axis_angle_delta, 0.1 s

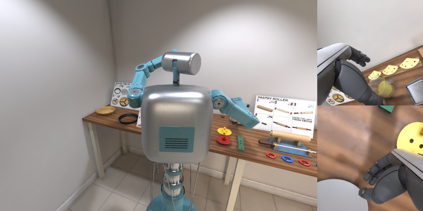R 443 -575 927, 62 -48 -62, -49 38 -78, 17, tips 15 31 124, 21 63 125, 4 63 125. L 530 -21 1293, 0 0 -100, -100 0 0, 96, tips 15 12 123, 21 -106 124, 4 -106 125. Base. Camera -829 51 1585, 92 5 -38, 5 -100 -1

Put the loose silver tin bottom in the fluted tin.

right position: 1.4 -1.1 -2.9; rotation: -0.58 -0.79 0.19 0.2; gripper: 1.7; thumb: 0.0 0.0 0.0; index: 0.0 0.0 0.0; middle: 0.0 0.0 0.0
left position: 0.0 0.0 0.0
